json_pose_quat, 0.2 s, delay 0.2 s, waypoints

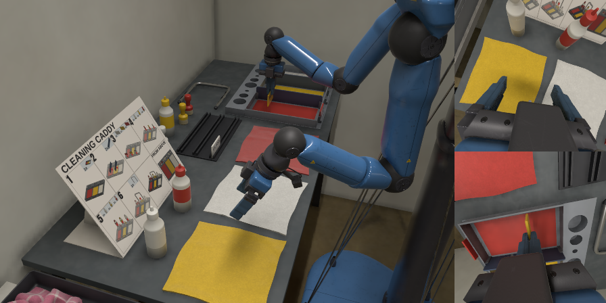R 518 -373 940, 0 -1 -100, 100 0 0, 4. L 417 360 978, 50 7 -86, 14 -99 0, 94. Base. Camera 170 1178 1708, 27 -78 -56, -95 -33 0
{"right": {"position": [0.518, -0.373, 0.940], "rotation": [0.006, 0.706, 0.709, -0.004], "gripper": 0.004}, "left": {"position": [0.417, 0.360, 0.978], "rotation": [0.018, -0.963, -0.070, -0.260], "gripper": 0.094}, "base": [0.000, 0.000, 0.000]}

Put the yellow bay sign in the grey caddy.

{"right": {"position": [0.458, -0.437, 0.941], "rotation": [-0.001, 0.708, 0.706, 0.002], "gripper": 0.000}, "left": {"position": [0.417, 0.360, 0.979], "rotation": [0.020, -0.963, -0.071, -0.260]}, "base": [0.000, 0.000, -0.001]}
